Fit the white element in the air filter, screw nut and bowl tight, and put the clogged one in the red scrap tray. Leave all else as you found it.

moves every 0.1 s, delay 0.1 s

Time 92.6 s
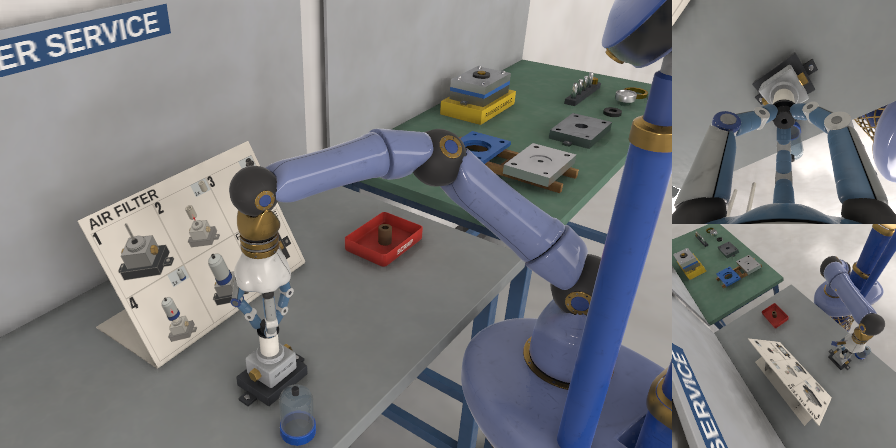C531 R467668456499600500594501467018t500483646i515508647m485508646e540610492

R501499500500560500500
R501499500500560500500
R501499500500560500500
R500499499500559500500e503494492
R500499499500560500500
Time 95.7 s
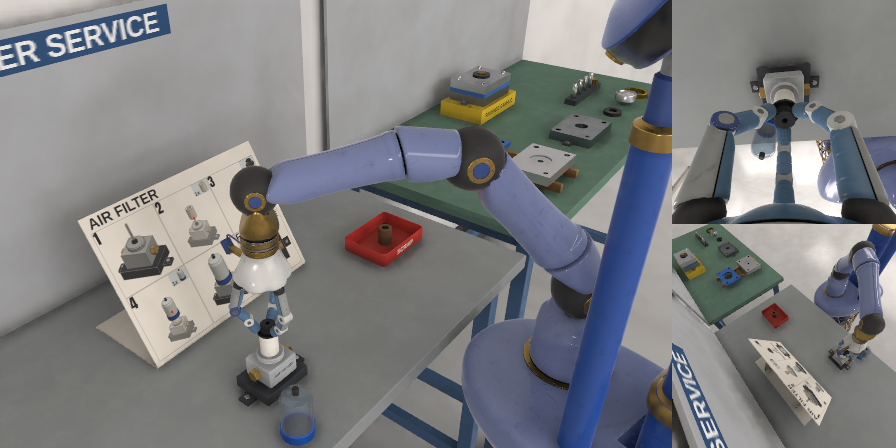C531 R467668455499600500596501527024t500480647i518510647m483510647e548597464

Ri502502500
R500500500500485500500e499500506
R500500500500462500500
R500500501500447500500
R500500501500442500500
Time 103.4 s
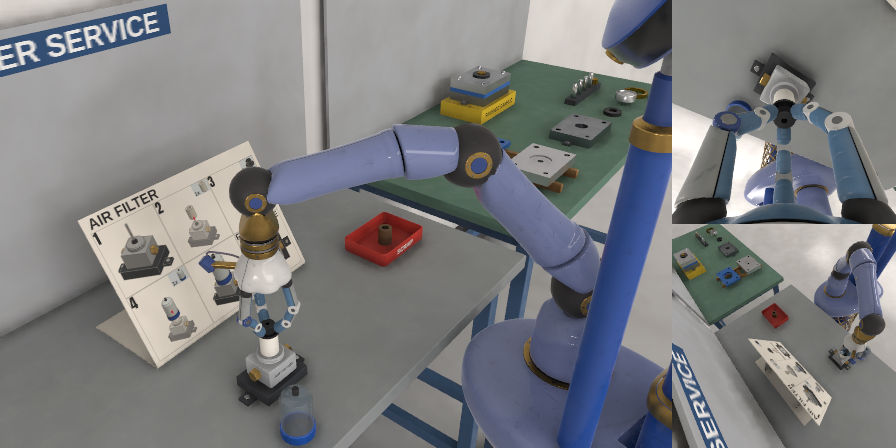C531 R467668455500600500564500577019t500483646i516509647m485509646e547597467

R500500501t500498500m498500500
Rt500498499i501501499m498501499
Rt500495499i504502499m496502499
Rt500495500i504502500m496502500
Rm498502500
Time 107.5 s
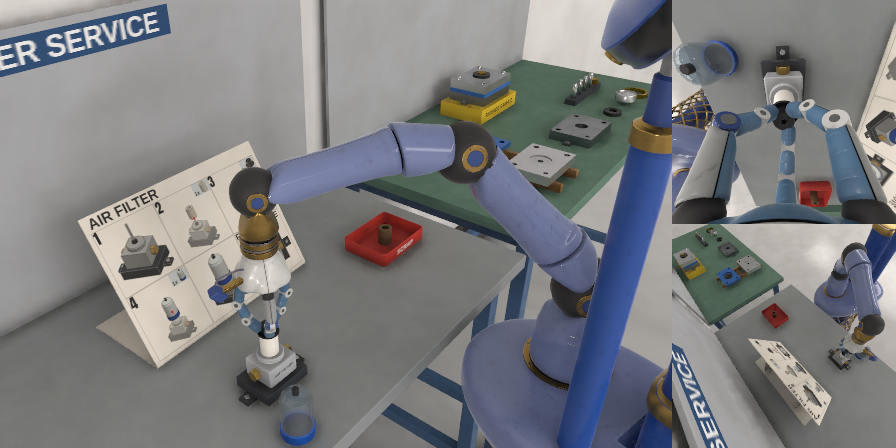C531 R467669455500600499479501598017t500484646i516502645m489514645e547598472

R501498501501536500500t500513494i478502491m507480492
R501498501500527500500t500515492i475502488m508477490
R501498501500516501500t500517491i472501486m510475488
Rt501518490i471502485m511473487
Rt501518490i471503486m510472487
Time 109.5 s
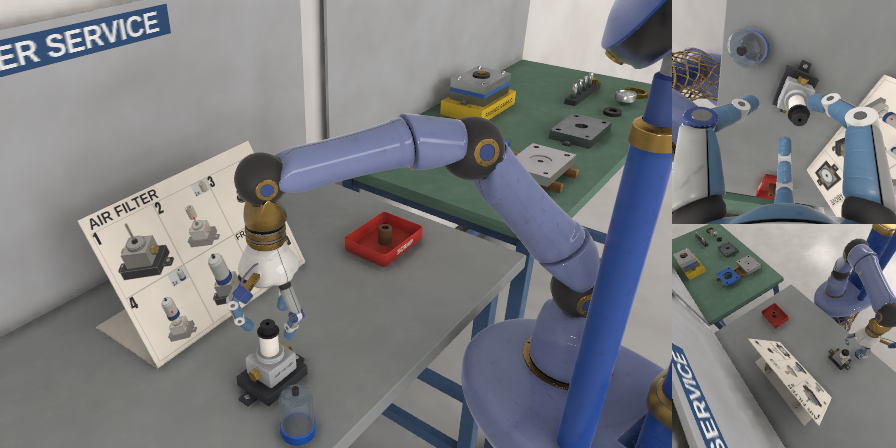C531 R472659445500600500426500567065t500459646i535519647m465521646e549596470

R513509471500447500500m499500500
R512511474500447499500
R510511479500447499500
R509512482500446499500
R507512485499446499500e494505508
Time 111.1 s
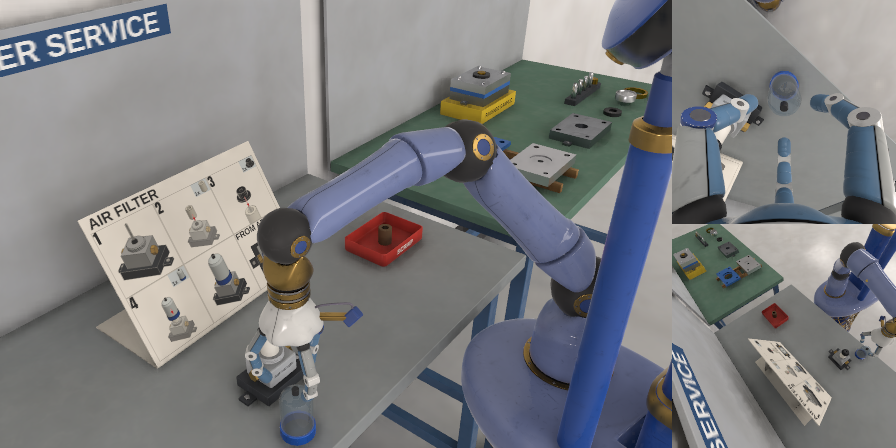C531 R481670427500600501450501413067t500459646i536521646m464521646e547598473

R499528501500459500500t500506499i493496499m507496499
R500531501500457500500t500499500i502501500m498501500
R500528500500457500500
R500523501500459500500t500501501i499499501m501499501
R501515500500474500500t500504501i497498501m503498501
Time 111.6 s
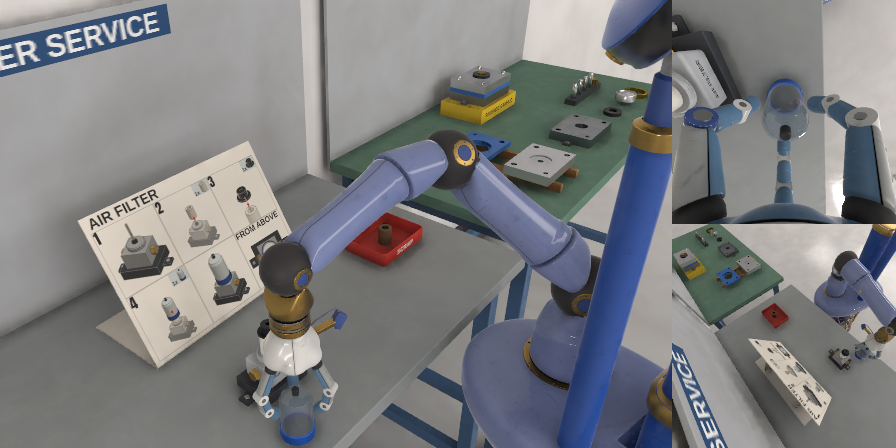C531 R480684427500600501522501403062t500461646i533519646m467519646e542604478

R501510500
Rt500505500i495498500m504498500
R500501500500500500500t500506500i495497500m505497500
Rt500506500i499500500m501500500
Rt500504498i494496498m506497498
Rt500511496i484491494m516491494
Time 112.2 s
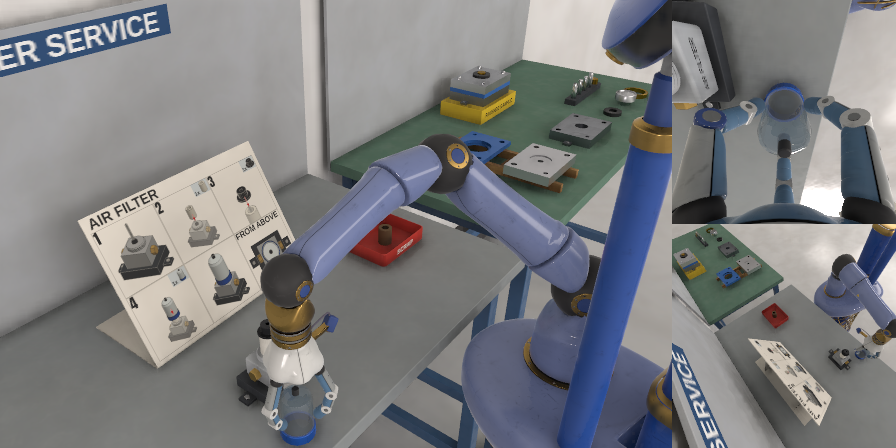C531 R480688427500600501538501407052t500467647i529517647m470517647e540607479

Rt500518493i475485489m525485489
Rt500520492i474485488m525485488
hold
R501497500
R501484501e503496503
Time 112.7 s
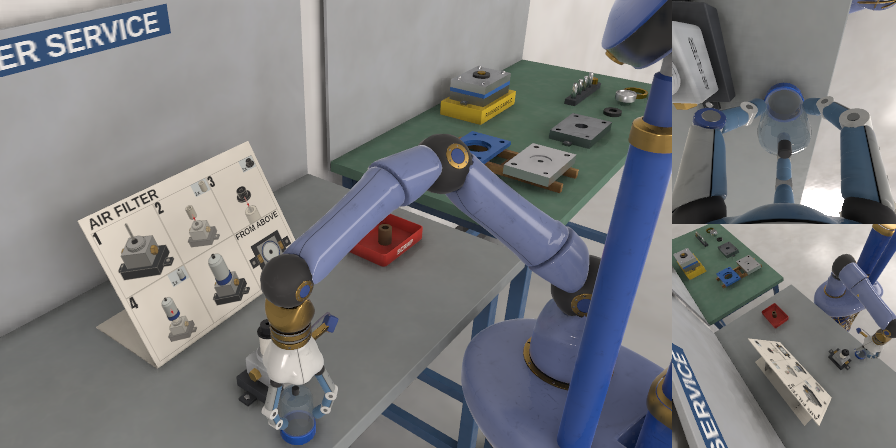C531 R480688427500600501538501407048t500468646i528516647m472516646e540607479

R500469503500497500500e506493504
R497453509500478500500
R494444514500457500500
R489442524500445500500
R484448533500443500500
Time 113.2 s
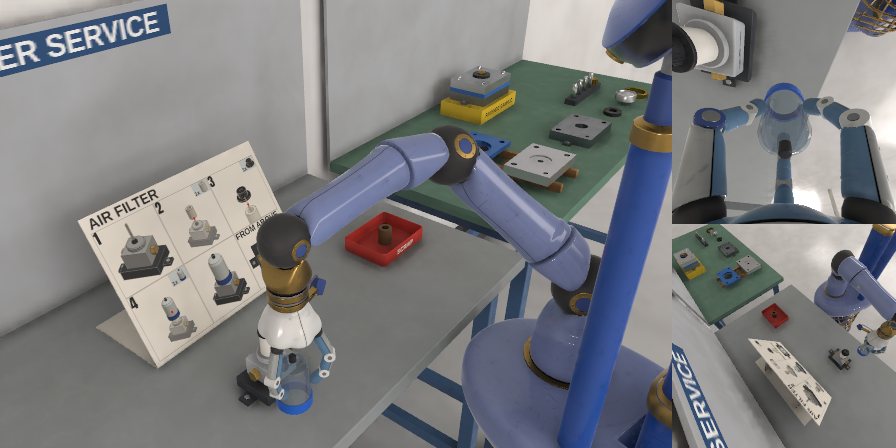C531 R479670430499600501564501423048t500469646i528517647m472516646e542604481

R481460540500443500500
R480472542501444500500
R484486534501453500500
R489495524501462500500e491513507
R492499518501466500500e489515507
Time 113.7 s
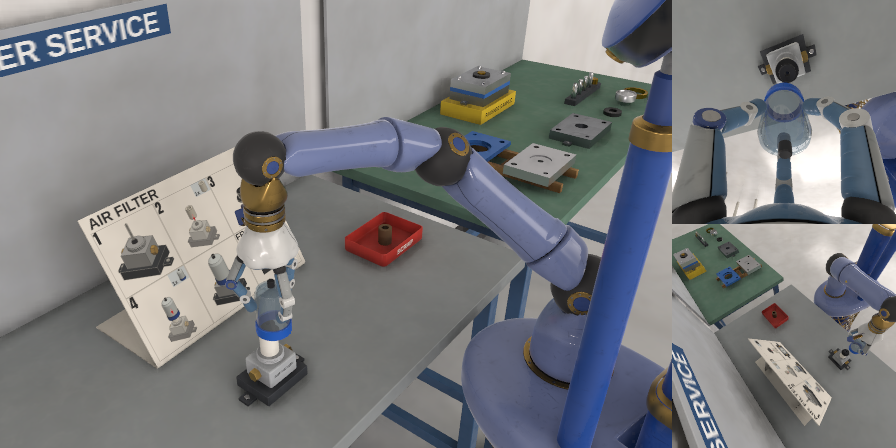C531 R470651448499600499600501509048t500469646i528517647m472516646e540607486

R493501515501475500500e488520509
R495504510501488500500e490517508
R497505506
R498503503
R499502502500500500500
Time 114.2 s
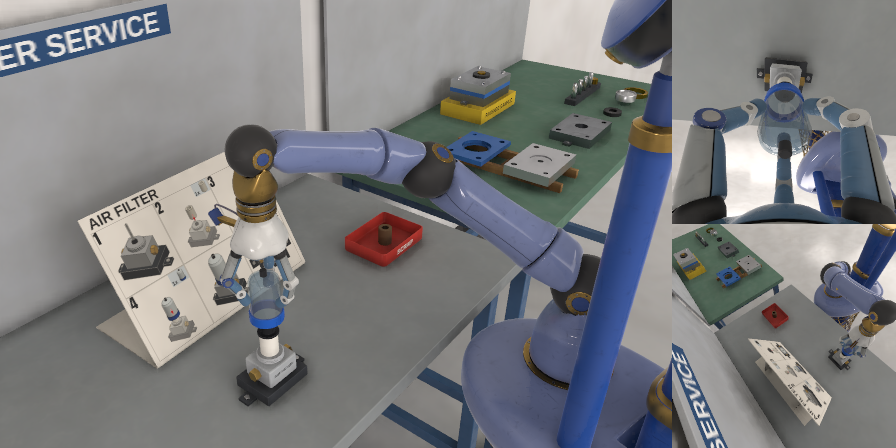C531 R467652455499600500590501544048t500469646i528517647m472516646e536615490

Rt500519493i475485488m525487489
hold
hold
R501503499
R501508499
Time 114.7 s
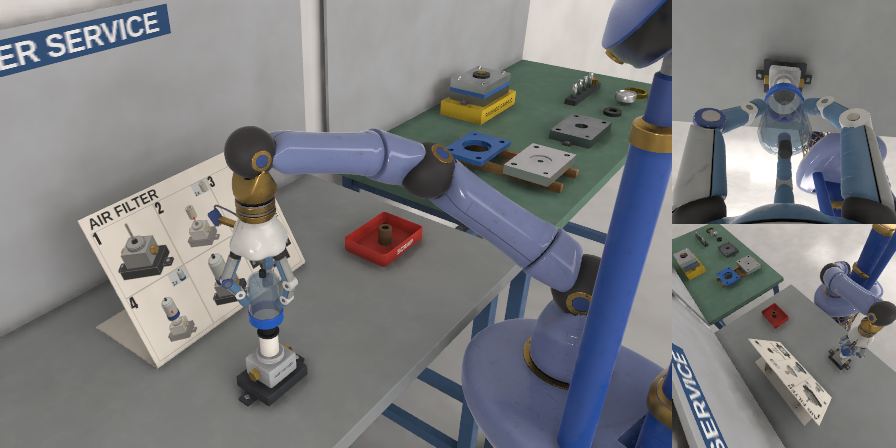C531 R467653455499600500590501544048t500469646i528516647m472517646e536615491

R501516500
R500522500
R500527500
R500528500e498512513
R501524500
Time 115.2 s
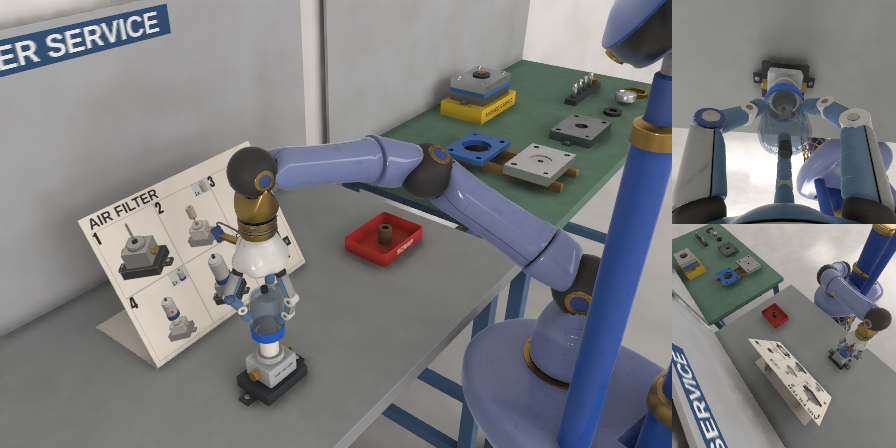C531 R467662455499600500590501544048t500469646i528516647m472517646e536618495

R501518501
R501514501
R500510500
R500506500
hold
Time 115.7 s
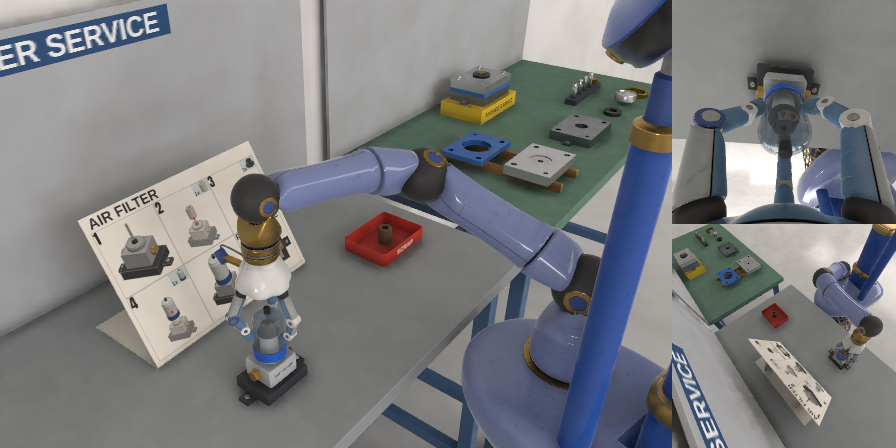C531 R467671455499600500590501543048t500469646i528516646m472516646e535621499

hold
R501502500500524500500
R501502500500548500500
R501502500500559500500e503493497
R500502500499560500500
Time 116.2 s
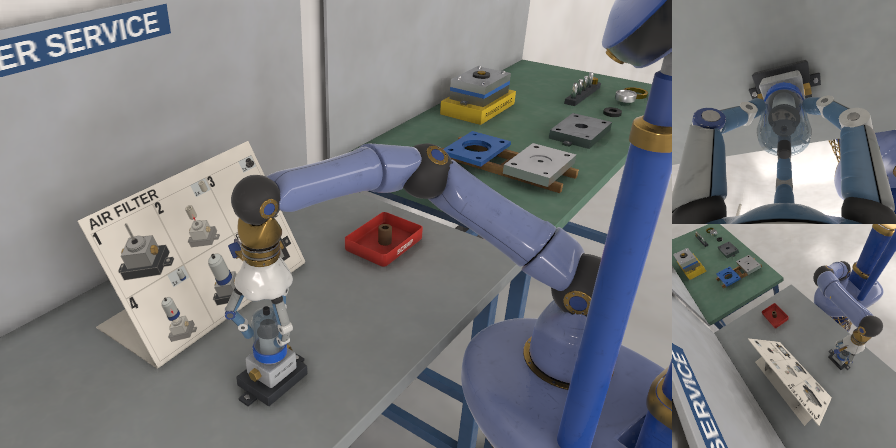C531 R467672455499600500600501502048t500468646i528516646m473516646e536619498

R500502500499560500500
R501502500500561500500
R501502500500561499500e504491495
R501502500499560500500
R501502500499560500500
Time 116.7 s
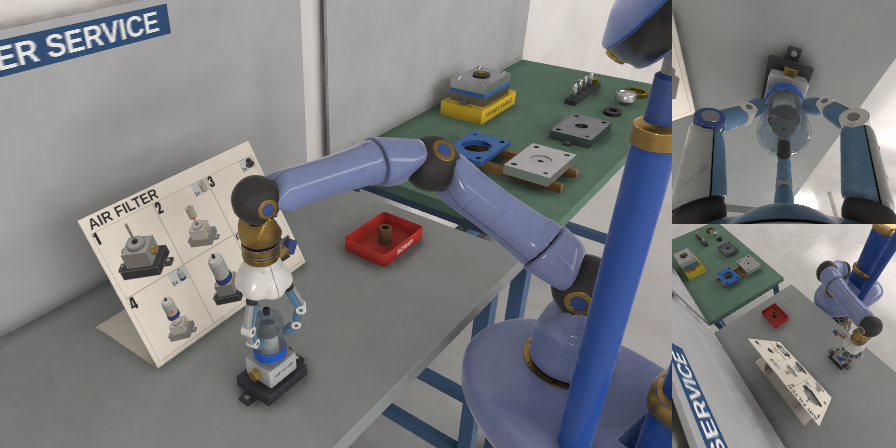C531 R467672456499600501549501413048t500468646i528516646m473516646e538614495

R501502500500560500500m523486489
R501502500500561499500e504492493
R501502499500560500500
R500502500500560500500
R500502500500561500500
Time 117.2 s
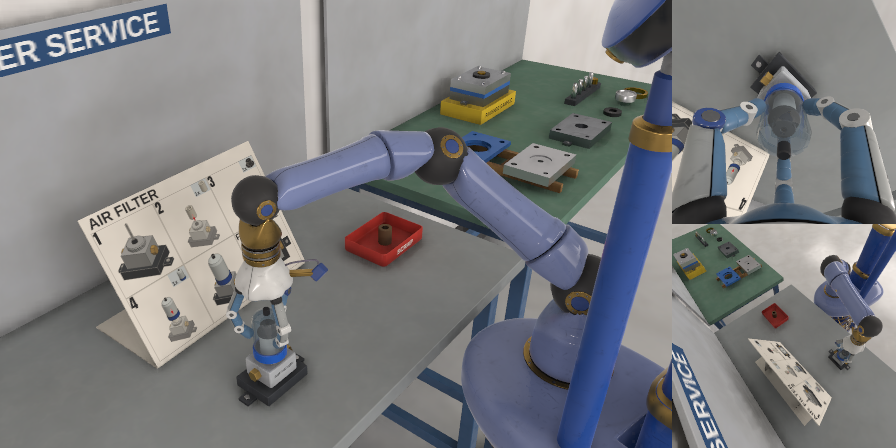C531 R468672455500600501447501415048t500468646i527516646m472516646e541609491

R500502500500561500500e504493492
R500502500500561500500
R500501500500560500500
R500501500500560500500
R500502500500560500500
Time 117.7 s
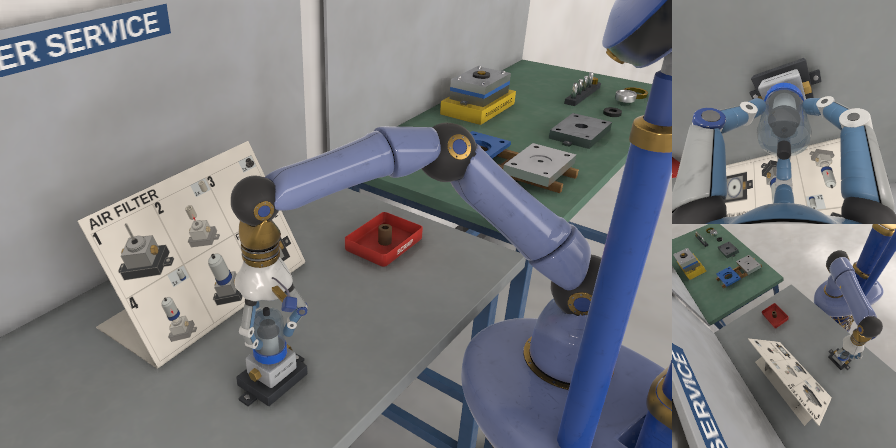C531 R468672455501600500400501507048t500468646i528516646m472516646e542605486

R501501500500560501500e504494492
R500501500500560501500
R500502500500560500500
R500502500500561500500
R500502500500561500500
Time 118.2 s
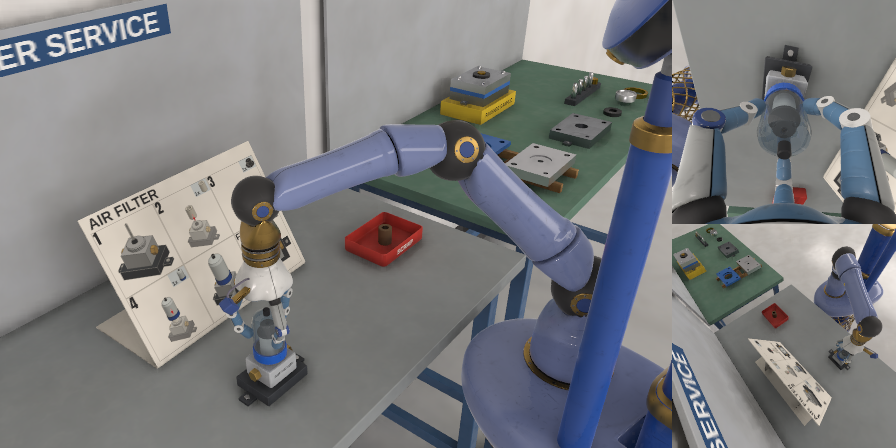C531 R467672455500600499459501591048t500468646i528516646m472516646e544602481

R501502500500561500500
R500501500500560500500
R500501500500560500500e501497491
R500501500500558500500
R500501500500546500500
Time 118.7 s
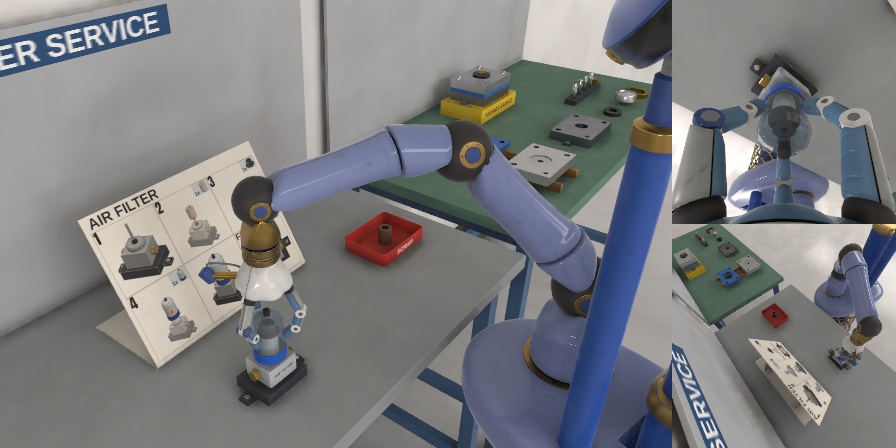C531 R467672455499600499561501579048t500468646i528516646m472516646e546599475

R500501500500532500500
R500501500500526500500
R500502500500525499500e501499490
R501502500500522499500t500515495i481489492m518489493e503497477
R500501500500514500500t500505498i493496498m506496498
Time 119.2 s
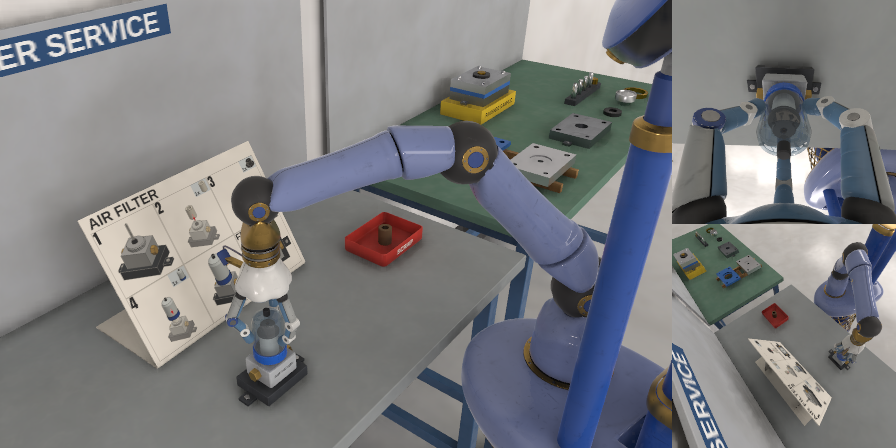C531 R467672455499600499594501535048t500468646i528516646m472516646e547598471

Rt500499500i501500500m500501500
Rt500499500i501501500m499501500
Rt500499500i501501500m499501500
Rt500498500i501501500m498501500
Rt500496500i503502500m497502500
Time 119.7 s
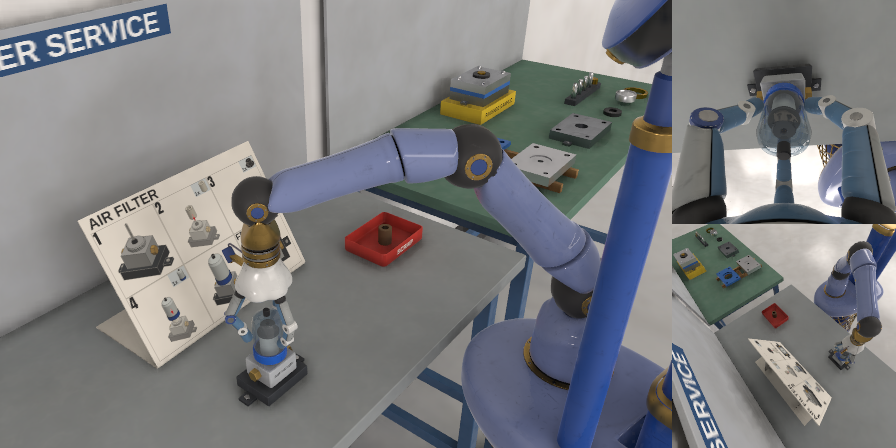C531 R467673455499600500596501527053t500465646i530517646m470517646e547597466

hold
R500500500500496500500m498501500
R500500500500476500500
R500499500500454500500
R501499500500442500500
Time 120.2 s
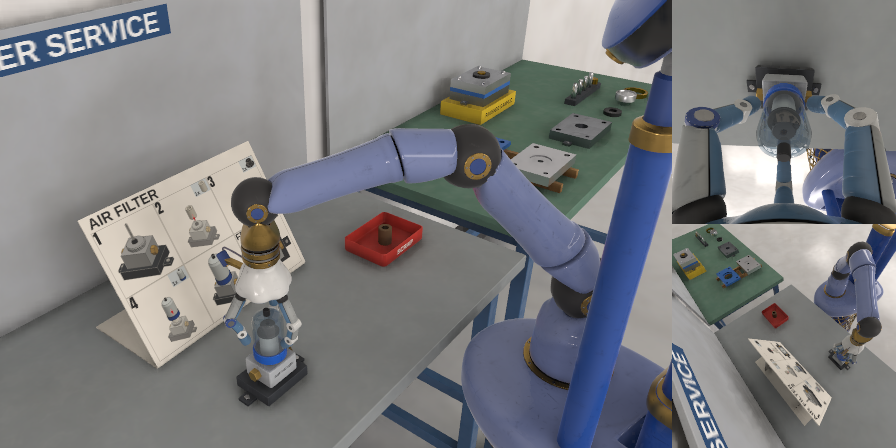C531 R467673455499600499588501548060t500462646i533519646m467519646e547598467

R501500500500440500500
R500500500500440500500
R500499500500441500500
R500499500500441500500
R500500500500440500500
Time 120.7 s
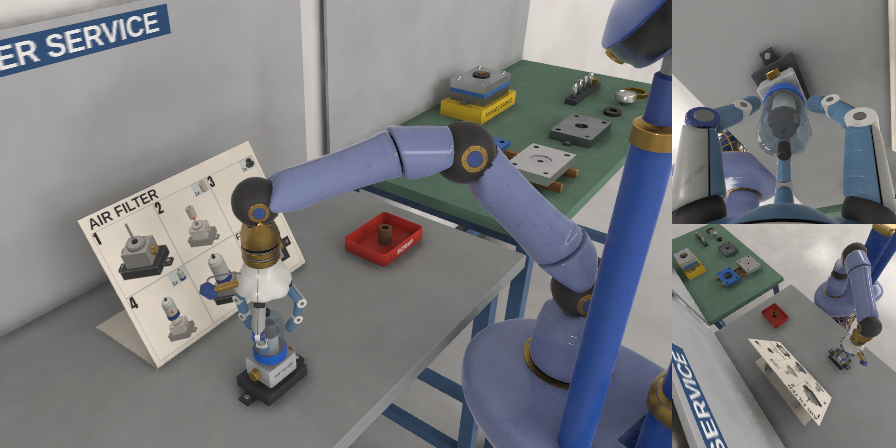C531 R467672455500600499499501600060t500462646i533519646m467519646e546598472

R500500500500440500500
R500500500500441500500
R500499500500440500500
R500500501500440500500
R500500501500440499500
